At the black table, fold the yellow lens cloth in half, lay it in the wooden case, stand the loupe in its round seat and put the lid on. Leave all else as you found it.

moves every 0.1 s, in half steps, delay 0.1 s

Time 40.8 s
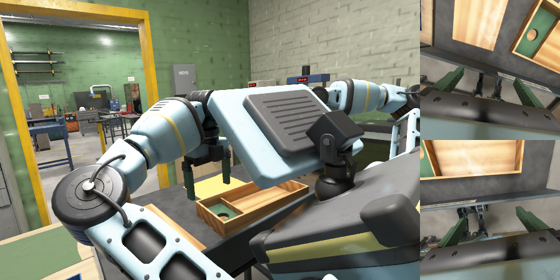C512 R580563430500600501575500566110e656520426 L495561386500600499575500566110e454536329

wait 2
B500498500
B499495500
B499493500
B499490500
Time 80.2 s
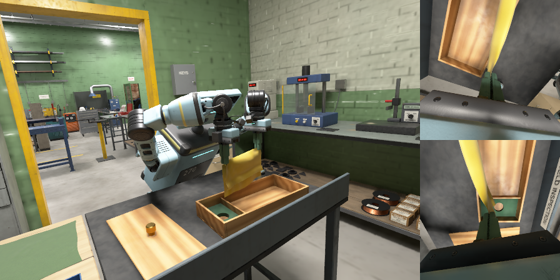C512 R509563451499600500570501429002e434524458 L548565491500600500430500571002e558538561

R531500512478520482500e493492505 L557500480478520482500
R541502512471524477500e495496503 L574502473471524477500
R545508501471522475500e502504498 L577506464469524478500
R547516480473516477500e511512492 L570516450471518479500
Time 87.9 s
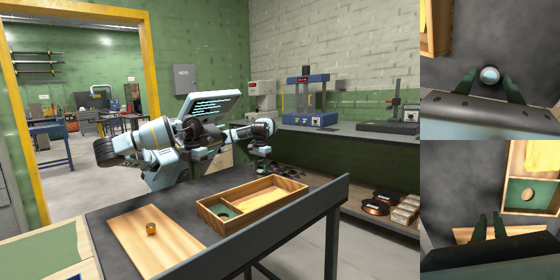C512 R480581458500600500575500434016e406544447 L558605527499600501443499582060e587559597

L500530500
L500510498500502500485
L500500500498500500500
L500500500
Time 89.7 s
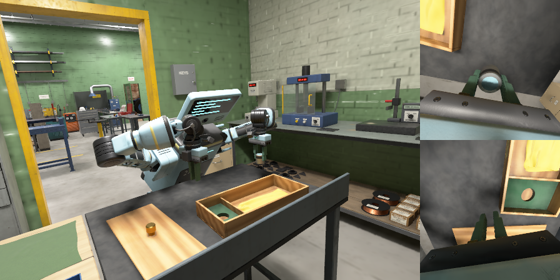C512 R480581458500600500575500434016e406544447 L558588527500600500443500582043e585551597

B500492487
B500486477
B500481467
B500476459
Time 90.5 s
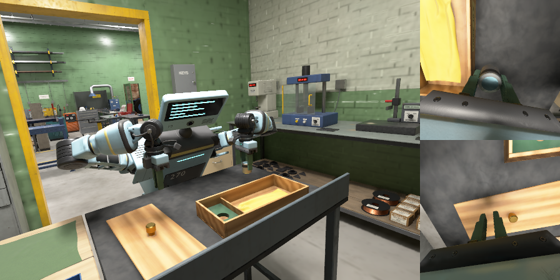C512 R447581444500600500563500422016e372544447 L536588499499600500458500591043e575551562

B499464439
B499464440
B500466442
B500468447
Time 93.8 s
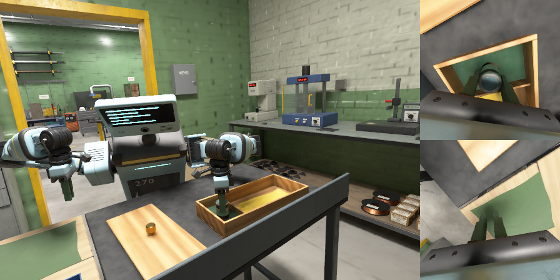C512 R369581435500600500529500404016e301544465 L504603435500600500496500600043e541562501

L500526500
L500524500
L500516500
L500506500
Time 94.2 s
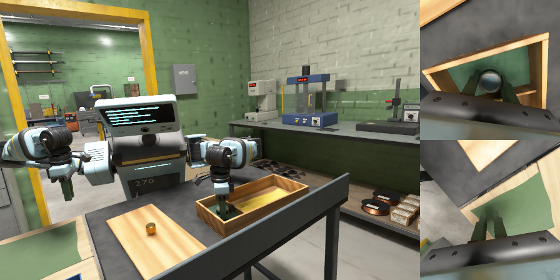C512 R369581435500600500529500404016e301544465 L504608435500600500496500600043e542565501

hold
hold
L500502500500500500514
hold
hold
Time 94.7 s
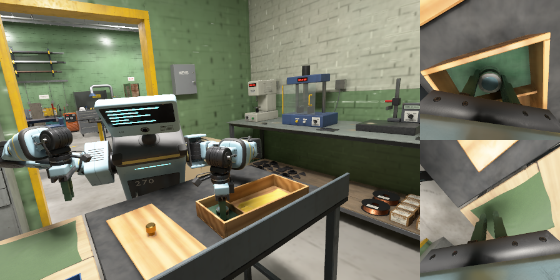C512 R369581435500600500529500404016e301544465 L504609435500600500496500600050e542566501

hold
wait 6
L502498502
Le500490502
L500500500
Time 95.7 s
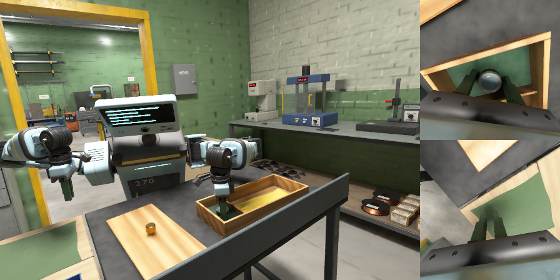C512 R369581435500600500529500404016e301544465 L504609436500600500496500600057e542566501

hold
L500496500
L500472500
L498446498
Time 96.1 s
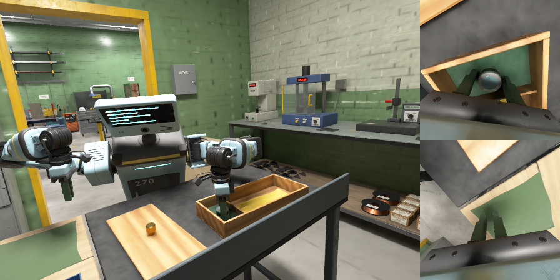C512 R369581435500600500529500404016e301544465 L504608436500600500496500600057e542564502

L491430498
L481428496500496500500
L453446487500488500500
L424470478500480500500e453474460
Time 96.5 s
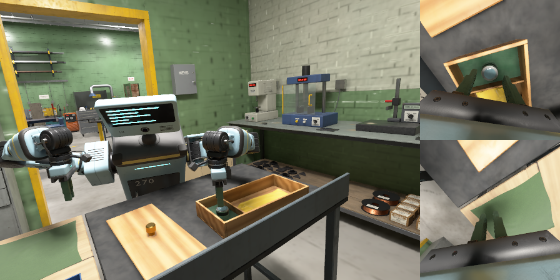C512 R369581435500600500529500404016e301544465 L501593435500600500493500600057e539559500

L407488474500476500500e444478454
L401498473500474500500e437482451
L401502473502474500500
L401500473500474500503
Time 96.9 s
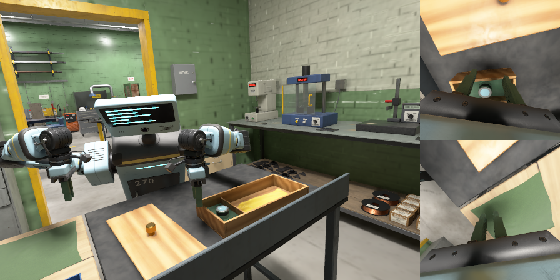C512 R369581435500600500529500404016e301544465 L480591429500600500475500597057e527554490

L401502473500472500500
L401500473500472500500e419492461
L401500475500474500500e416488468
L405500474500476500500e415490474
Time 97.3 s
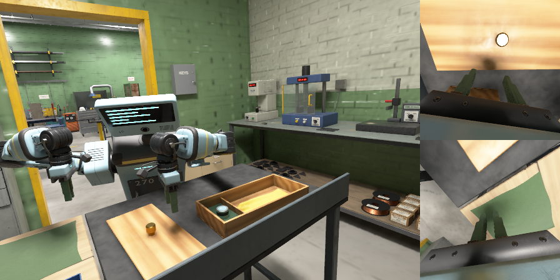C512 R369581435500600500529500404016e301544465 L459591423500600501456499590060e510552481

L418500478500478500500
L437502482498484500500
L465500491498492500500
hold
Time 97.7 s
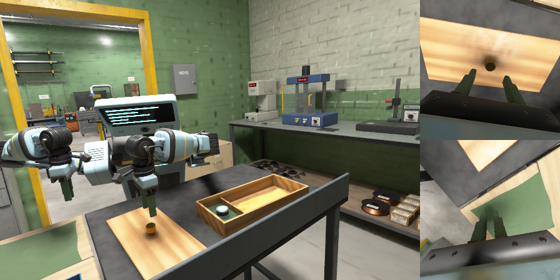C512 R369581435500600500529500404016e301544465 L443591419501600501444500583060e493551476

hold
hold
L500528500500500502495
L502554500500500500491
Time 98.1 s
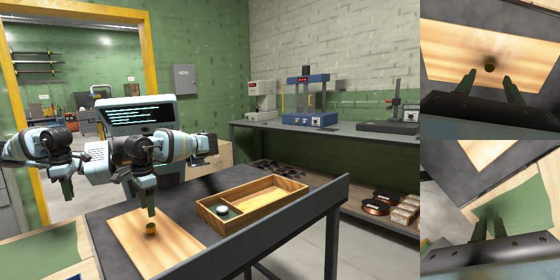C512 R369581435500600500529500404016e301544465 L443591419500600501443500582060e492551476

L504564499500500500500
L500560498498500500497
L500556500e512522498
L500550502500500500486
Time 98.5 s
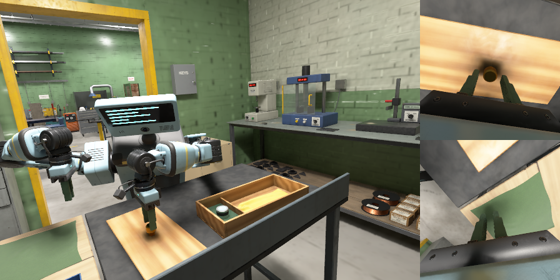C512 R369581435500600500529500404016e301544465 L443605419500600500443500582048e495558474

L500528500
L500510498500500500485
hold
hold
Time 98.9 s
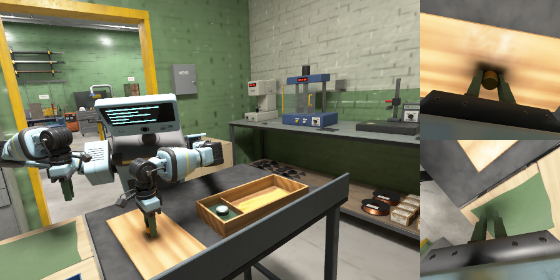C512 R369581435500600500529500404016e301544465 L443610419500600500443500582032e496561474

hold
L500468500
L500432500
L498402500
L504394507500498500500e484446511
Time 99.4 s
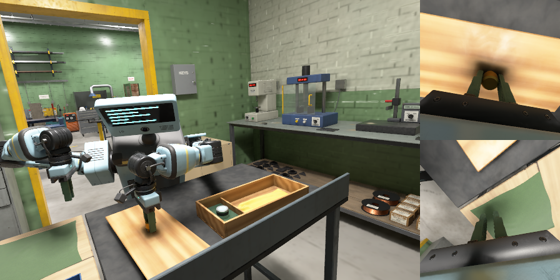C512 R369581435500600500529500404016e301544465 L443604419500600500443500582032e496558474

L533414524500482500500e525450522
L563446542500464500500e572466533
L586474554500454500500e595480538
L592488561500452500500e603490547
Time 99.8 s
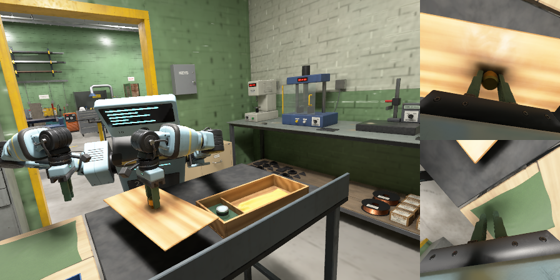C512 R369581435500600500529500404016e301544465 L450587423500600500432500574032e501548479

L596496561502452500500e600498552
L595496559502452502500e593498557
L600498554502452502500
L601500547502454500500
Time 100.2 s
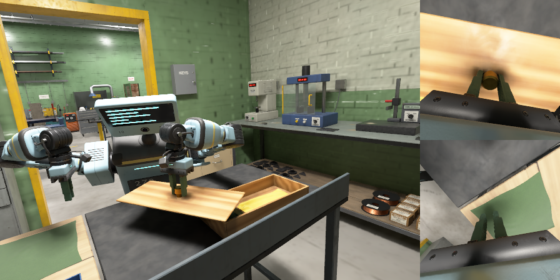C512 R369581435500600500529500404016e301544465 L467585434500600500413500549032e522547490

L604504543502454500500
L605506538502454500500e566510566
L608506532504456499500e556508564
L605506528504460499500e549514560
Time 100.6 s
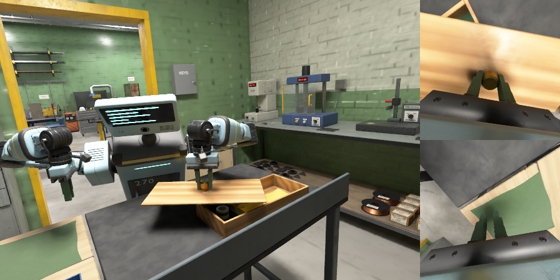C512 R369581435500600500529500404016e301544465 L492586445500600501401500511032e539549504

L607508526504458499500e544516559
L607508526502458500500e537514554
L605506526502460498500e533516555
L603506526502460498500e528516549
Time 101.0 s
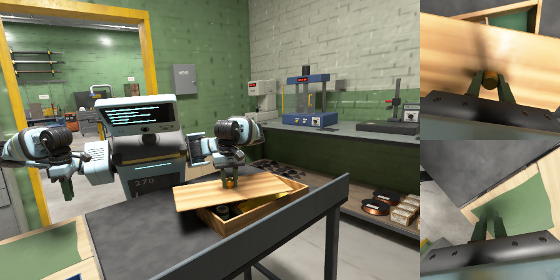C512 R369581435500600500529500404016e301544465 L515588451499600504402500479032e548552516

L588504521502466500500e520510539
L569504517502474500500
L538502509502486500500
hold
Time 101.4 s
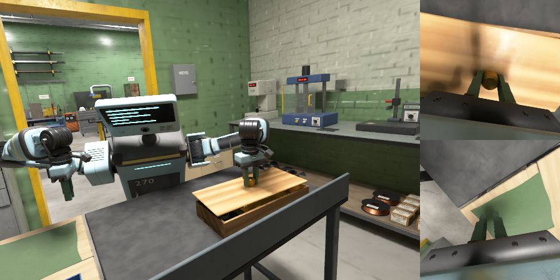C512 R369581435500600500529500404016e301544465 L535590456499600505411501455032e553555525

L498496500
hold
hold
hold
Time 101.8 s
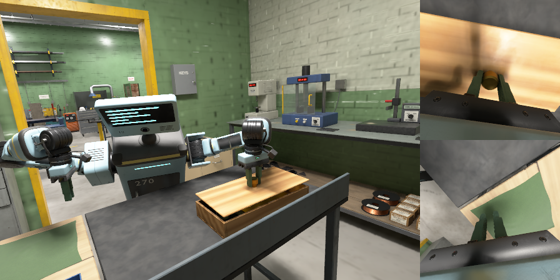C512 R369581435500600500529500404016e301544465 L536590456499600505412502453032e554556526

L498504500
L498512500500498500500
L498514500
L498510500
L495506497
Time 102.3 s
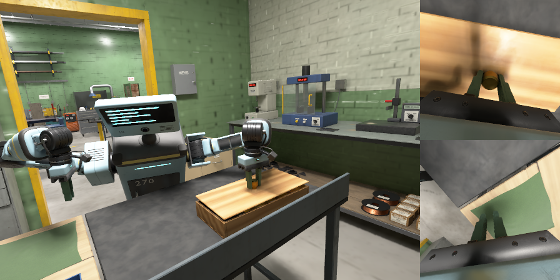C512 R369581435500600500529500404016e301544465 L536593456499600505412502453032e554557526

L493502495
L495500497498500500500
L500502498
L501502496498500502500
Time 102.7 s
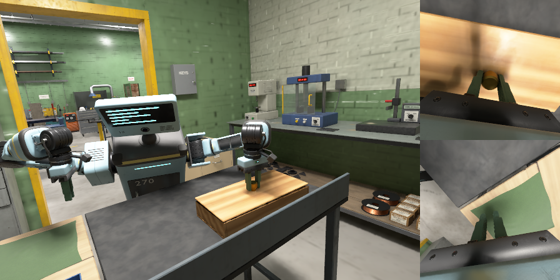C512 R369581435500600500529500404016e301544465 L535594456499600505412501453032e554557526

L505500493
L503500495496500499500
L502502500493500497500
L500506502493500497500
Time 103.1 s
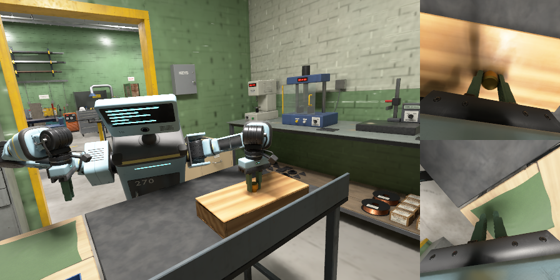C512 R369581435500600500529500404016e301544465 L536595455498600504412500453032e554558526

L501506504495500497500
L499504504
hold
hold
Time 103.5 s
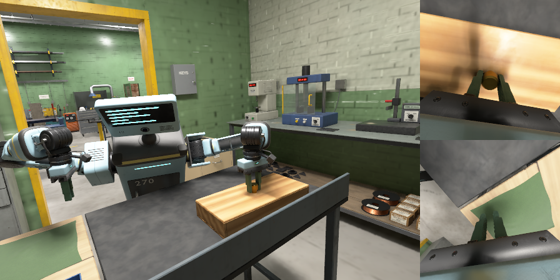C512 R369581435500600500529500404016e301544465 L536596455500600500412500453032e555559528

L500502502
L500506502500500500510
hold
hold
hold
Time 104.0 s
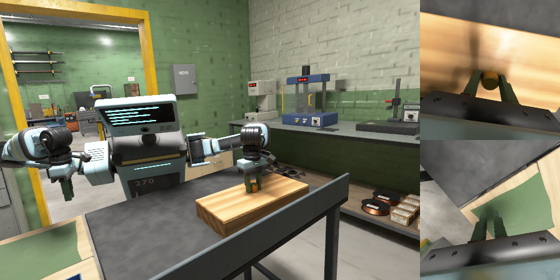C512 R369581435500600500529500404016e301544465 L536597456501600500412501453042e555559528

L500496500500500500509
L500476500
L500454500500500500511
L500438500e491472494
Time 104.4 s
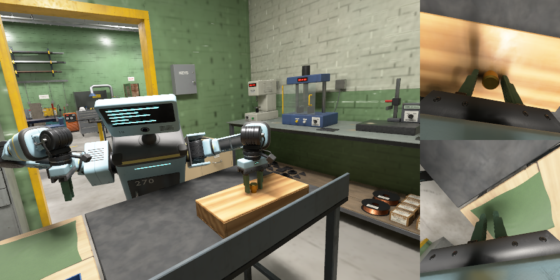C512 R369581435500600500529500404016e301544465 L536595456500600500412501453051e555558528

L496430503500500500510e488466492
L486432513e491472498
L473440526502500500506e493474504
L457454541
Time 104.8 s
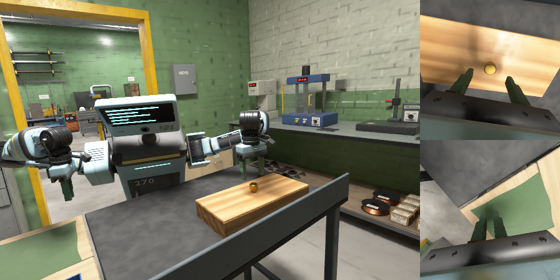C512 R369581435500600500529500404016e301544465 L535581457500600500412500453072e553552527

L445468550
L450480547
L462486536
L480494520
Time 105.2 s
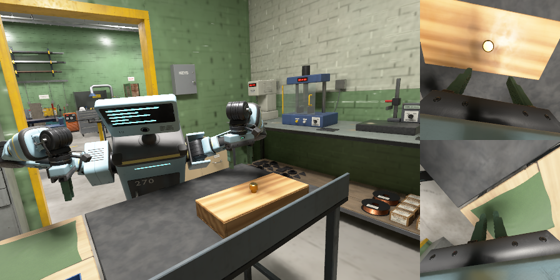C512 R369581435500600500529500404016e301544465 L524573466501600500412501453078e553549530

L493498505500500502503
hold
hold
hold
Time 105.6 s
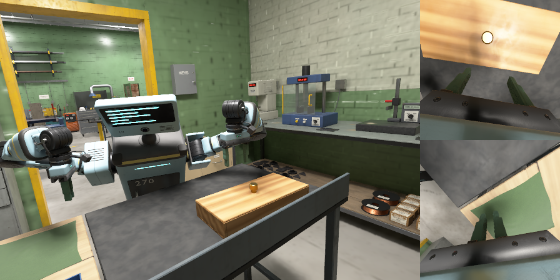C512 R369581435500600500529500404016e301544465 L522572468500600500412500453081e553549531

hold
hold
hold
hold
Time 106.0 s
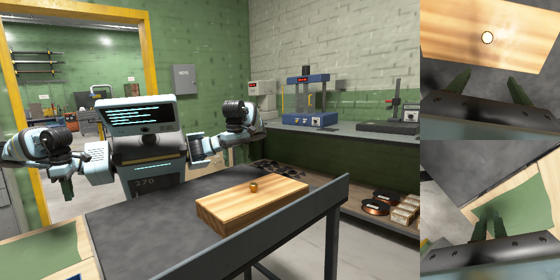C512 R369581435500600500529500404016e301544465 L522572468500600500412500453081e553549531

hold
hold
hold
hold
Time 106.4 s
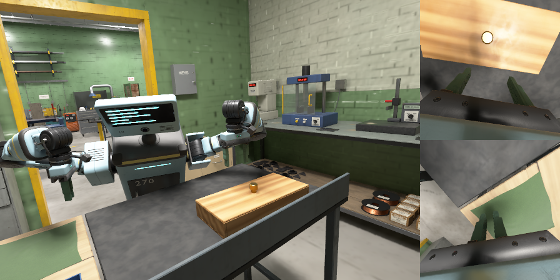C512 R369581435500600500529500404016e301544465 L522572468500600501412500453081e553549531

done
